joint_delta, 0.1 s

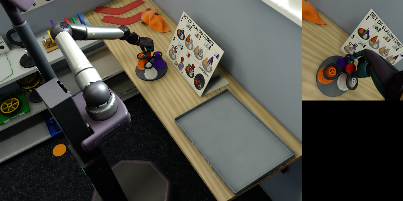R joints -82 67 -58 96 50 23 25, 516 305 142, 0 0 -100, 98 -22 0, 11, tips -2 29 125, 31 65 126, 6 45 69, -10 41 63, -22 41 56. Torso joints 783. Base. Camera -191 -992 1434, 29 58 -76, 79 -60 -16

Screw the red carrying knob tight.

R500500500500500500500489t512506499i493494497m500500499r500500500l500500500
